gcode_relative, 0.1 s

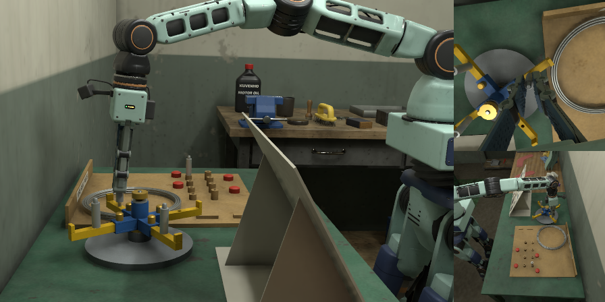R 726 106 964, 10 3 -99, 15 -99 -1, 14. Base. Camera 640 1147 1249, -12 -97 -21, -99 11 4

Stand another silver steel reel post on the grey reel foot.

G91 G1 X0.2 Y0.0 Z-1.5 A0.0 B0.0 C0.0 S7.0
